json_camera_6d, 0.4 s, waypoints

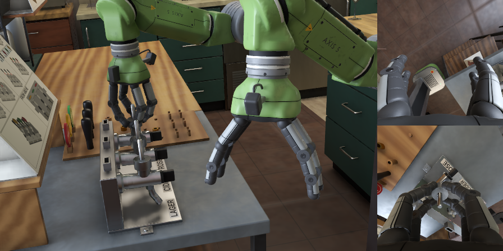R -123 -14 1042, 8 92 38, 82 16 -55, 7, tips 19 -12 146, 18 11 145, -18 12 145, -18 -10 146. L 108 78 667, 0 98 21, -92 -9 38, 126, tips 18 74 147, 18 -74 147, -18 -74 147, -18 74 147. Base. Camera 501, -7 -92 -38
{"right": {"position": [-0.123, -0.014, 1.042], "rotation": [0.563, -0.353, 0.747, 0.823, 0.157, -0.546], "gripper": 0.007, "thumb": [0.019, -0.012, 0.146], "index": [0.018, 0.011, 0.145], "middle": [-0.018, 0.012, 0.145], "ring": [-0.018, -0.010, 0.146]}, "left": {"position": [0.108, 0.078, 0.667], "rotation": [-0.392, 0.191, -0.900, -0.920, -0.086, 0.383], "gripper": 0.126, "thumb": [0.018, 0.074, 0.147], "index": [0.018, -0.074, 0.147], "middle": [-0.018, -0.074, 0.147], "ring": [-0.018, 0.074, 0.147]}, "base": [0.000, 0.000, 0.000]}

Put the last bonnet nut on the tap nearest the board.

{"right": {"position": [-0.122, -0.013, 1.043], "rotation": [0.984, -0.128, 0.120, 0.159, 0.365, -0.917], "gripper": 0.000, "thumb": [0.017, -0.004, 0.142], "index": [0.020, 0.001, 0.141], "middle": [-0.016, 0.001, 0.141], "ring": [-0.016, 0.000, 0.142]}, "left": {"position": [0.108, 0.078, 0.667], "rotation": [-0.392, 0.191, -0.900, -0.920, -0.085, 0.383], "gripper": 0.126, "thumb": [0.018, 0.074, 0.147], "index": [0.018, -0.074, 0.147], "middle": [-0.018, -0.074, 0.147], "ring": [-0.018, 0.074, 0.147]}, "base": [0.000, 0.000, 0.000]}
